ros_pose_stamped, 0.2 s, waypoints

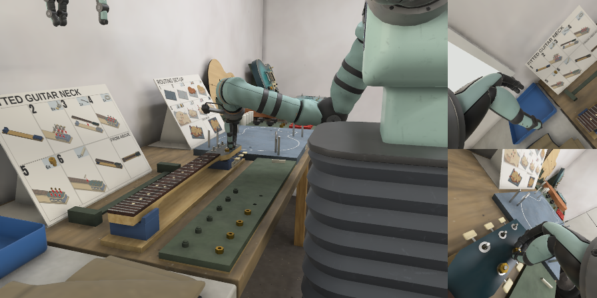R 441 -325 59, 1 2 -100, 19 -98 -1, 6, tips 13 29 105, 20 48 105, 5 47 105. L 501 254 389, 0 0 -100, -100 0 0, 70, tips 12 2 105, 18 -80 105, 3 -81 105. Base. Camera 77 774 329, 32 -92 -24, -94 -33 0
right_pose: {position: {x: 0.4413, y: -0.3253, z: 0.0587}, orientation: {x: -0.995, y: -0.095, z: -0.006, w: 0.008}}
right_gripper: {position: 0.0055}
right_thumb: {thumb_x: 0.0127, thumb_y: 0.0291, thumb_z: 0.1047}
right_index: {index_x: 0.0200, index_y: 0.0477, index_z: 0.1046}
right_middle: {middle_x: 0.0047, middle_y: 0.0467, middle_z: 0.1047}
left_pose: {position: {x: 0.5014, y: 0.2545, z: 0.3891}, orientation: {x: -0.706, y: 0.708, z: -0.002, w: 0.001}}
left_gripper: {position: 0.0698}
left_thumb: {thumb_x: 0.0122, thumb_y: 0.0020, thumb_z: 0.1047}
left_index: {index_x: 0.0175, index_y: -0.0802, index_z: 0.1053}
left_middle: {middle_x: 0.0034, middle_y: -0.0806, middle_z: 0.1054}
base: {forward: 0.0000, left: 0.0000, turn_left: 0.000}

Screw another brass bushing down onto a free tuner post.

right_pose: {position: {x: 0.4407, y: -0.3238, z: 0.0583}, orientation: {x: -1.000, y: -0.002, z: -0.001, w: 0.001}}
right_gripper: {position: 0.0000}
right_thumb: {thumb_x: 0.0150, thumb_y: 0.0373, thumb_z: 0.1025}
right_index: {index_x: 0.0190, index_y: 0.0426, index_z: 0.1029}
right_middle: {middle_x: 0.0047, middle_y: 0.0422, middle_z: 0.1027}
left_pose: {position: {x: 0.5014, y: 0.2549, z: 0.3890}, orientation: {x: -0.706, y: 0.708, z: -0.002, w: 0.001}}
left_thumb: {thumb_x: 0.0123, thumb_y: 0.0020, thumb_z: 0.1048}
left_index: {index_x: 0.0175, index_y: -0.0803, index_z: 0.1053}
left_middle: {middle_x: 0.0034, middle_y: -0.0808, middle_z: 0.1054}
base: {forward: 0.0001, left: 0.0001, turn_left: 0.000}
